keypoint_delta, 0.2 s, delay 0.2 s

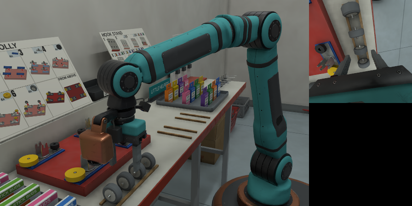R -85 368 659, 0 100 0, 89 0 -45, 62. Base. Camera 447, -1 30 95, 100 2 0

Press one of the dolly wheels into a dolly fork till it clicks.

R501518500498499499498500498
